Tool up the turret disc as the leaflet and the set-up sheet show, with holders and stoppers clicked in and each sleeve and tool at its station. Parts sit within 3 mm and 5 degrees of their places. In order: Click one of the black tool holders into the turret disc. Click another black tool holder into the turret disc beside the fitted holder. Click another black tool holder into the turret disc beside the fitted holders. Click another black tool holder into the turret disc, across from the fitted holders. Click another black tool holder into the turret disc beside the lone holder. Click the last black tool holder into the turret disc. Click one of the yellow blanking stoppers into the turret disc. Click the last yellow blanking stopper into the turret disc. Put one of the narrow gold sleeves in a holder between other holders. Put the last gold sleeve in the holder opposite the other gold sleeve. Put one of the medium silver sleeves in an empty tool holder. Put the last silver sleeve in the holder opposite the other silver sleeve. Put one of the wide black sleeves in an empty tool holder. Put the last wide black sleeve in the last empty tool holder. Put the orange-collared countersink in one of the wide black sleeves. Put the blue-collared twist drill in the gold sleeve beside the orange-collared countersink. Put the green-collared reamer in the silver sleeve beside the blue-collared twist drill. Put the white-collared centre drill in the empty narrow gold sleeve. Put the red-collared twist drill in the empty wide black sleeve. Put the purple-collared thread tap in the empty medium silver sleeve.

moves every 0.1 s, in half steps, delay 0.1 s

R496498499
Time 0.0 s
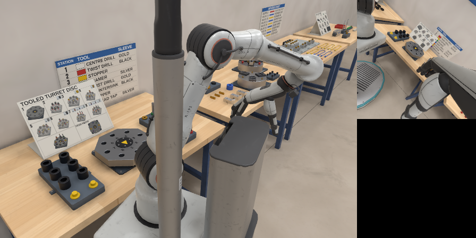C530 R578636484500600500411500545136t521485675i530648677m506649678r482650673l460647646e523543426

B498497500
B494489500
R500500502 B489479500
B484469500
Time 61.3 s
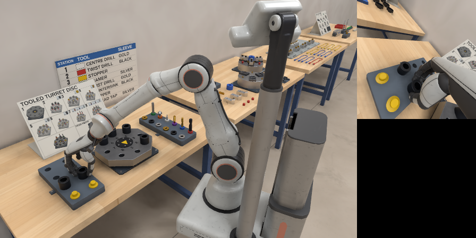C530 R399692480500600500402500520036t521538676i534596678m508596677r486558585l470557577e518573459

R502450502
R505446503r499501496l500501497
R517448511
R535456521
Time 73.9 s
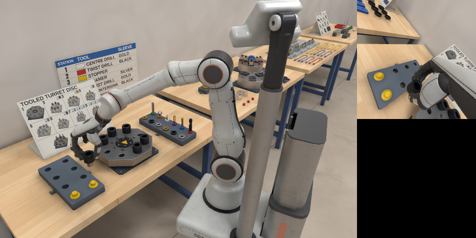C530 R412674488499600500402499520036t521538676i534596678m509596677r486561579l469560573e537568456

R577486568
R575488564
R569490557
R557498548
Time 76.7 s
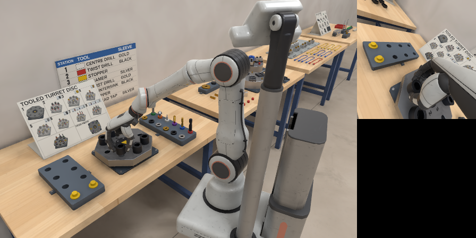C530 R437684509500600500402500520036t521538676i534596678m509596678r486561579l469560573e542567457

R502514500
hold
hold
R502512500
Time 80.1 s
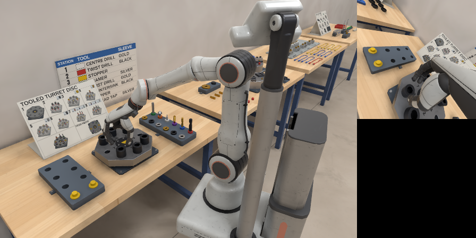C530 R437672509500600500402500520052t522530676i534604678m509603678r486558592l470555585e547567453

Rr500499502
Rt500495502i499506502m500494497
Rt499481503i496521503m498476482
Rt500467501i494535500m499460454
Rt500464498i492534497m500469442
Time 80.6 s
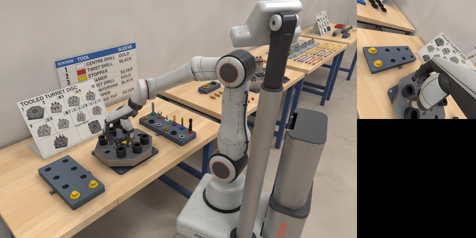C530 R437672509500600500402500520063t521517679i531619681m507585665r486557594l470555585e547567453

Rt501474496i492522495m502486452
Rt500487497m501497479
Ri497503499m501499492
Rm500501496
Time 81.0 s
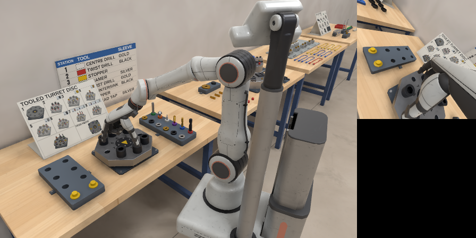C530 R437672509500600500402500520097t521485675i522648676m509561609r486557594l470555585e547567453

Rt500499500
hold
Rt500508502i500497501
R500492498t500514502i500492502
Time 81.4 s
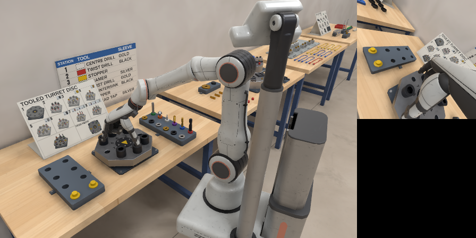C530 R437672509500600500402500520097t521486676i522648676m509562605r486557594l470555585e547567453

R496482493500498500500t500515501i500489502
R490476482500496500500t500510500i500489501
R486478470500494500500t500509500i500489500
R483482465498492500500t500511500i500490500
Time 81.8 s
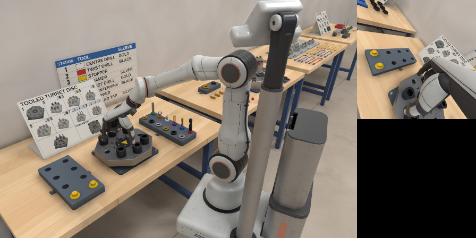C530 R434668505500600500402500518073t521503677i522632679m509562605r486557594l470555585e548566452

R480486461498490500500t500510499i500490499
R480490461500490500500t500509499i500490499
R479492459500490500500t500509500i500489500
R479494459498490500500t500510496i499487494
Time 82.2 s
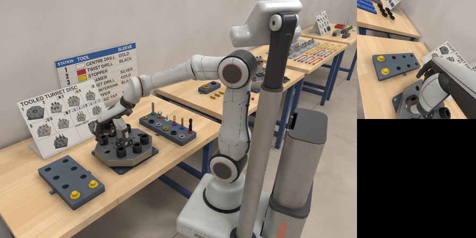C530 R430666497500600501401500510053t521515676i522619678m509562605r486557594l470555585e548566452

R479496459498490500500t500510489i500488487
R479496459498490500500t501510484i502488481
R479496457498490502500i502490485
R479498459500490502500t501504490i502490493
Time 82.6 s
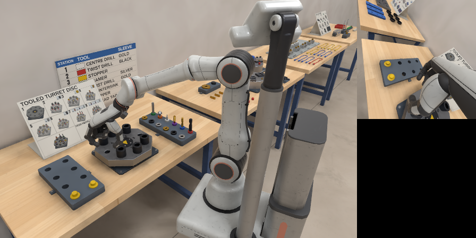C530 R425665487500600500400500502031t522529661i523601658m509562605r486557594l470555585e547567453

R480498461500490500500t501508493i501491498
R479496459498490500500t502512495
R479498459498490502500t500502500i500497499r500500499
R479498459498490502500t501507497i502491496m500500497r500501497l500501497
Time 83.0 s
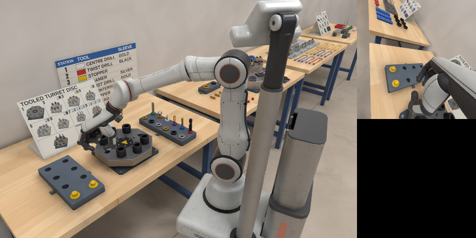C530 R420665478500600501400500494017t524538655i524593657m509562605r486557594l470555585e544567453

R480500461498492500500t500497500i500499500m500500501r500501500l501500500
R480504461498492500500t501503500m500500501r500500501l500500501
R482512461498490500500t500505499i500497499m500500501r499500500l500499500
R488524472t501515495i502487494m500499495r500500496l500500496
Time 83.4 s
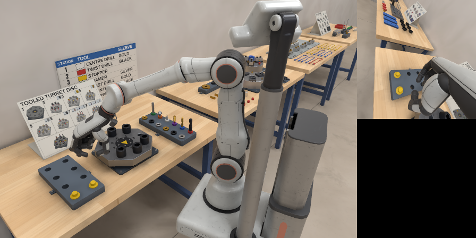C530 R415667470501600500401501487014t524541654i525590656m509562605r486557593l470555584e541567454

R492534483500496502500t500501500i500499500m500500501r500500501l501500500
R498540492i499506503m500500502r500500502
R502542498
R504546501i499504501l500500501
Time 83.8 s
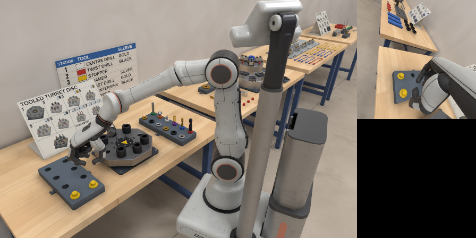C530 R414675467501600501401501486012t524542654i525590656m509561605r486557593l470555584e536568455

R502542502
R502534500
R502522500
R502510502
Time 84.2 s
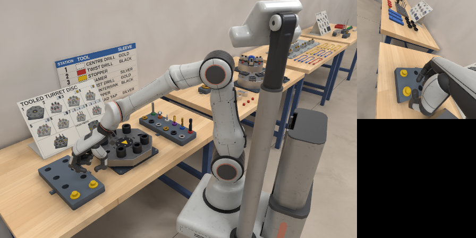C530 R414683467500600500401501486013t524542654i524591656m509561605r486557594l470555585e533568456

R502502502
hold
hold
hold
R502514500
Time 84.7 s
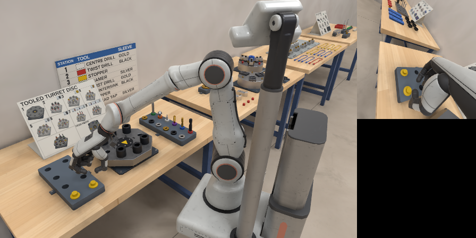C530 R414684467500600501401500486013t524542654i524591656m509561605r486557594l470555585e533568456

R502532500
R502542500
R502542500
R502540500
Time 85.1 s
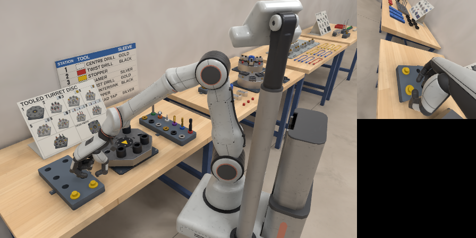C530 R414691467501600500401501486013t524542654i524592656m509561605r486557594l470555585e528569457

R502538500
R502530502
R502520502
R502508502
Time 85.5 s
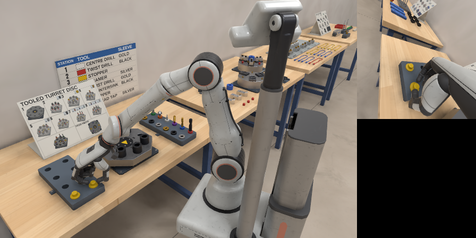C530 R414699467500600501401501486013t524542654i524592656m509561605r486557594l470555585e524571458

hold
hold
R502498500t500505500i500497500
Rt500507500i501495500
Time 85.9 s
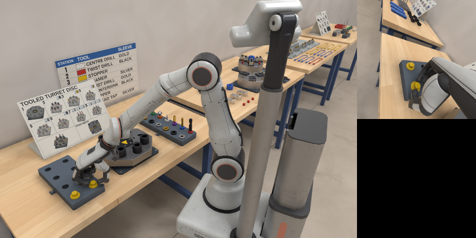C530 R414700467500600501401500486012t524543654i524591656m509561605r486557594l470555585e524571458

hold
Ri501495500
Rt500497500i499500500
Rt501506496i501491496m500500498r500500498l500500498
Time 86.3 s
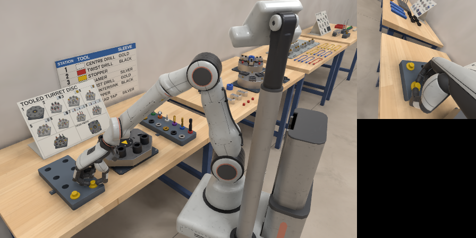C530 R414699467500600501401500486006t524546655i525587657m509561605r486557594l470555585e524571458

Rt502517492i503483491m500500495r500500496l501500496
Rt503524488i505477487r500500496l501501496
Rm500500495r500500496l501501496
Rt503524488i505476487m500500495r500500496l501501496
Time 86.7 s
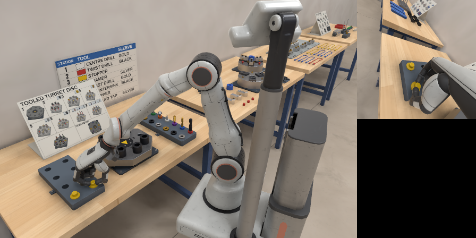C530 R414700467500600501401500486004t524548653i525585656m509561600r486557589l470556580e524571458

R502496500t503521491i504480490r500501496
R502488500t502517493i503484492m500500496r500501496l500501497
R502478502t502512495i503488494m500500496r500501496l500501497
R503464504t502509496i502490495m500500496r500501496l500501497
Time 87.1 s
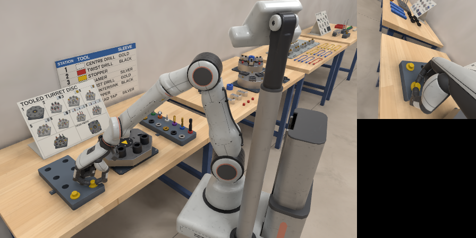C530 R414697467500600501401500486003t524548654i525585656m509561594r486558584l470558576e525570457

R502454508t501508497i501491496m500500496r500501496l500501497
R503452526498496500500m500501497l500501497
R506456550498494498500t501510496i502489495m500502498r499502498l500501498
R508464578500492498500t501512495i502488494
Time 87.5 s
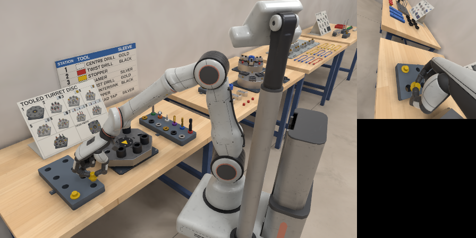C530 R414688472500600500401500483004t524548654i525585656m509563590r486559580l469559572e530569458

R508470598500490500500t502514494i503486493r499502499
R510476606500490500500t502515493i503484492
R510480608500490498500t502517492i503483491
R509484604500490498500i503482490
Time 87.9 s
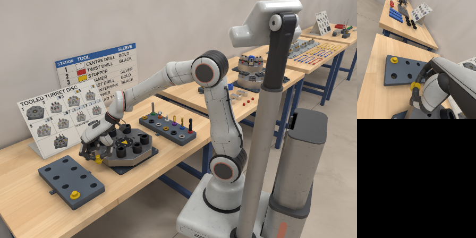C530 R416682495500600500403500476004t524548654i525585656m509563589r486561579l469559572e527570464

R508486600500490500500t503519491i504481490
R507494582500492500500
R507504562502494498500
R506512538
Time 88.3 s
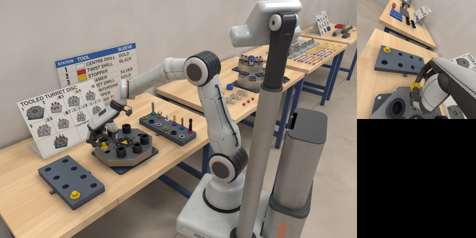C530 R417681513500600499405500469004t524548654i527585657m509563589r486561579l469559572e522574473

R504514520t502518492i502482491
R503508505500500500500
Rt502514494i502486493m500501499r500501499
Rt502509496i502490495m500501498r500502498l500501499
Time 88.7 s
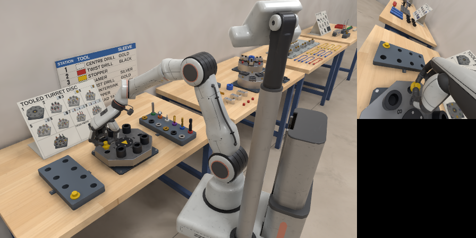C530 R418683516501600499405500469005t524548654i525585657m509564589r486561579l469559572e521575475

Rt502507497i502492496r500501499
Ri501492496
Rm500500501l501499501
hold
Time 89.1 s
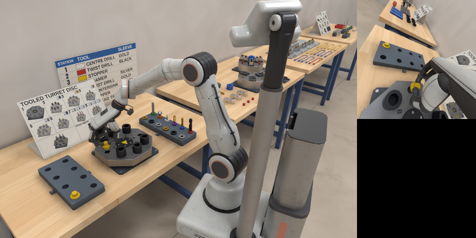C530 R418683516501600500405500469005t525548654i525585657m509564588r486562578l468560571e521575474

Rt501509497i502491496r500500501
R502500500
R502512500t501510496i502490495
R502526500
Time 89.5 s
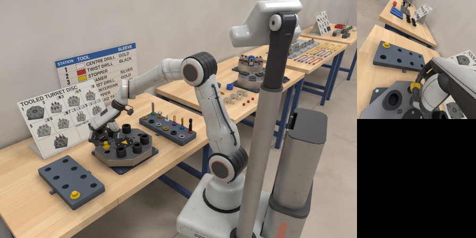C530 R418684516501600500405500469005t524548654i526585657m509564589r486561579l469559572e520575475

R502526500
R500520500t502511496i502489495
R502522500
R502526500
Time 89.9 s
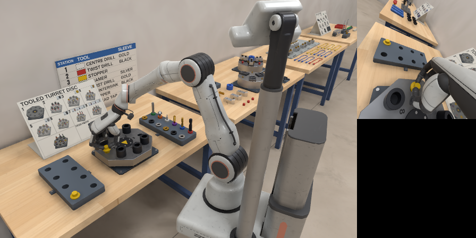C530 R418690516501600500405501469005t524548654i526585657m509564589r486561579l469559572e518576476

R502518500500500502500t502512495i502488494
Rt502513495
Rt502516493i502485492
Rt502519492i503483491
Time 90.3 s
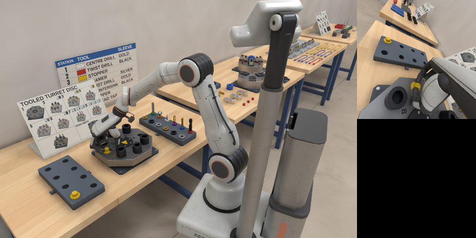C530 R417692516500600500405500469005t525547654i526584656m509564589r486561579l469559572e518576477

R502506500t502520491i503482490
R502512500
R502520500
R502526500i504481490
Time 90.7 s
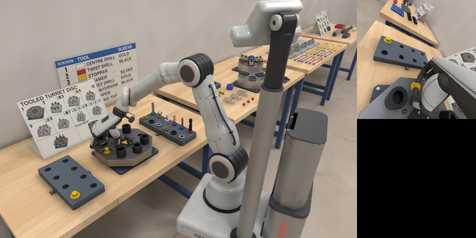C530 R417692516499600500405499469006t524547654i525584655m509564589r486561579l469559572e518576477

R502532500t503523490i504479489
R502532500t503525489i504478488
R504528497t502526489i502477488
R503518495
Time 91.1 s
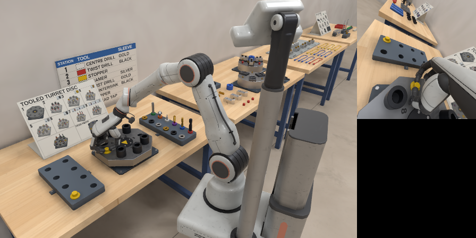C530 R417693516499600500405499469006t526547653i529584655m509564589r486561579l469559572e517577477

R502506498
R500498500
R500490502
R500488502t504525488i505478487
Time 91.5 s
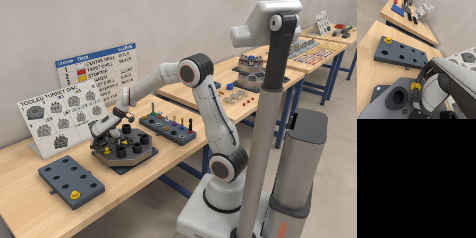C530 R418692516500600500405500468005t524547655i525584657m509564589r486561579l469559572e518577477

Rt503522489i504480488
Rt503520491i504482490
Rt503518492i504483491
Rt502513494i502488493
R500492498t499504498i499495498
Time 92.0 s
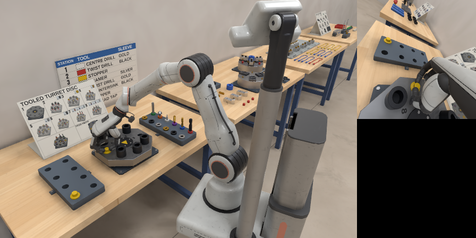C530 R418692516500600500405500469005t525548655i527584657m509564589r486561579l469559572e518576477

R500494498t498499500i498500500
R500496500t500499500i500501500
R500496502t500499499i500502499
R502488502t500499499i500503499
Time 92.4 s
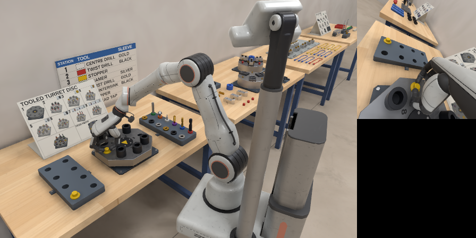C530 R417691516500600500405500469009t524544656i525586657m509564589r486561579l469559572e518576477

R502476498t499495500i499507500m500499503r500499502l500499502
R500462488500504500500t500495500i499506500m500499508r500500505
R495456475500508500500t500497500m500499508r500499506l501497507
R487458448502514500500m500500509r500495507l501498505
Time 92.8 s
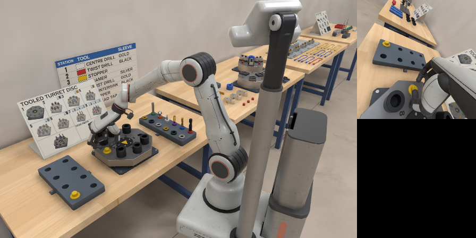C530 R417684514500600500404499472016t524540655i524592657m509563596r486561584l469557575e521574473

R482466422502520498500m500499508r500497508l502497505
R477478407500524500500m500499507l501498504
R473488399500526502500m500500503r500500503
R476496403500524500500m500500502r500500503l500500502
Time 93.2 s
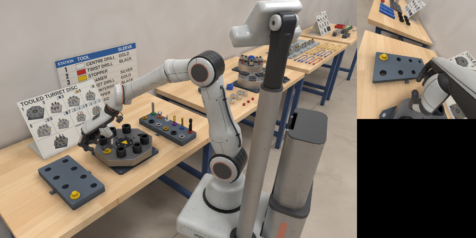C530 R411679494500600500401500489016t524540655i524593657m509562604r486557592l470554582e527570463

R477496411500522500500l501501502
R481498416500522502500
R482496424500520502500l500501502
R483498428500520500500
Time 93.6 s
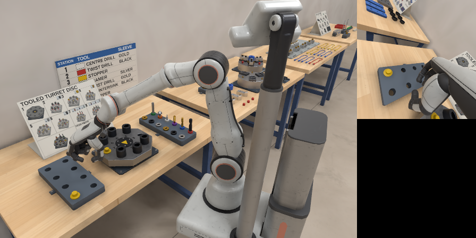C530 R407679476501600500400501506015t524540655i524593657m509562605r486557594l470555584e529569457

R482498430500520500500
R482498430500518502500
R482500432500518502500
R485506438498518500500
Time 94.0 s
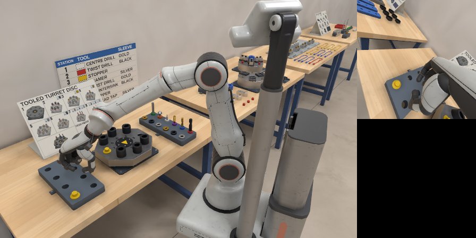C530 R403679461500600501402500520015t524540655i524593657m509562605r486557594l470556585e528569453

R486514444498516500500
R492518463500510502500
R496516480500506502500
R501510494
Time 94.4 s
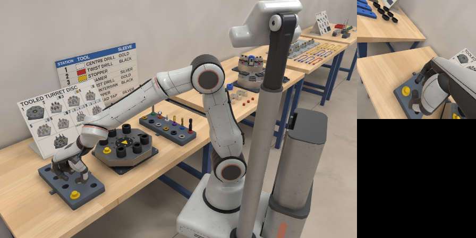C530 R400683452500600500404500529015t524540655i524593657m509562605r486557594l470556585e524570451

hold
hold
hold
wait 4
R503498504
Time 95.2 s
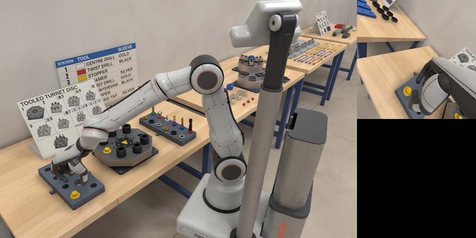C530 R400684451500600500404500529015t524540655i524593657m509562605r486557594l470556585e524570450

hold
hold
hold
R502514500t500501499i500499499
R502532500t501504499i501496499m500500498r500500498l501500498
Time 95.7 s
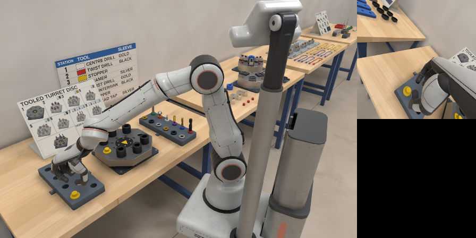C530 R400684452500600500404500529015t524540655i524593657m509562605r486557594l470556585e523570451

R502542500t500502500i500499500m499500500r500500499l501500500
R502542500t501503499i501497499m500500498r500500498l500500498
R502542502t500499501i499501501m500500502r500500501l500500501
R504538501
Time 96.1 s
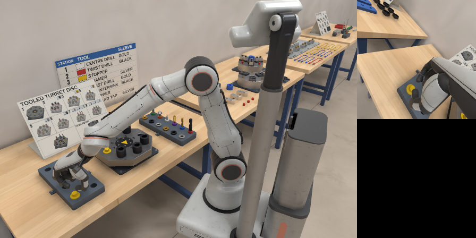C530 R400693452500600500404500529011t524543654i525590656m509562603r486557592l470556583e518572450

R504528501t500498501
R502520500t500499500
hold
R502500502
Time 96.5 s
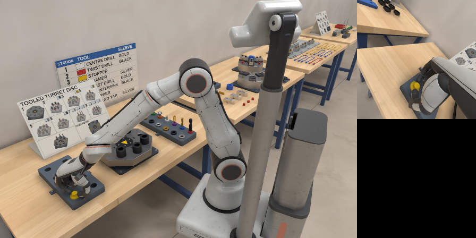C530 R400700451500600500404500529013t524542655i524592657m509562605r486557594l470556584e516573450

hold
R502498502
hold
Rt500503500i500497500
Rt500505500i501494500
Rt500505500
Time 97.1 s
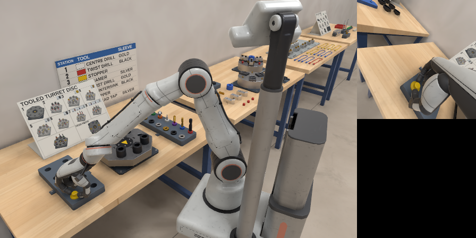C530 R400700452500600500404500529011t524543655i524590657m509562605r486557594l470556584e516573450

Ri501494500
Rt500501499i500496498
Rt501511494i502487493m500500496r500501496l500500497
Rt503521489i504479487m500499495r500500496l501500496
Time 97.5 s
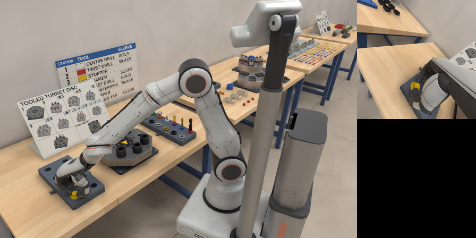C530 R400700452500600500404500529005t524547654i525585656m509562604r486557593l470556584e516573450

Rt503523488i505477487r500500496l501501496
Rt503524489i505476487m500500495r499500496l501501496
Rm500500495r499500496
R502496500m500500496r500501496l500501497
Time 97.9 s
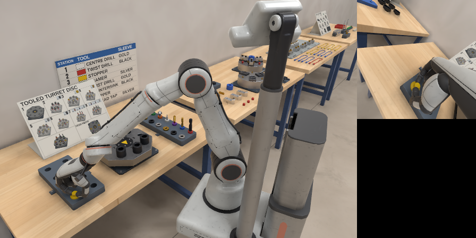C530 R400699452500600500404500529003t525548654i525585656m509561597r486557587l470557578e516573450

R502490500t503522489i505477487m500500496r500501496l500501497
R502480502t502520490i504479488m500500496r500501496l500501497
R502464502t502519491i504480489m500500496r500501496l500501497
R505452505t502518491i504481490m500501497l500501497
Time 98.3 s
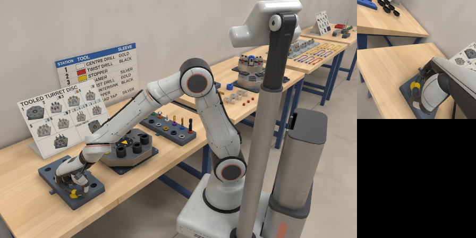C530 R400695452500600500404500529003t525548654i526585656m509561592r486558582l469558574e518572450

R512446518500506498500t502517492m500501497r500502498l500501498
R520444537500516498500i504482490m500502498r499502498
R533452559500524500500m500502498
R542460577500532500500t502516493i501483491r499501499
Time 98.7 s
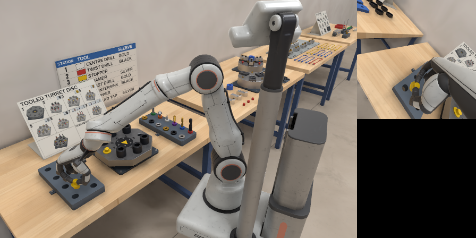C530 R404684459500600500408500539004t525548654i529584657m509563589r486560580l469559572e527570451

R548472586500536500500
R549480590502538498500
R547484588502536498500
R547486590502536498500
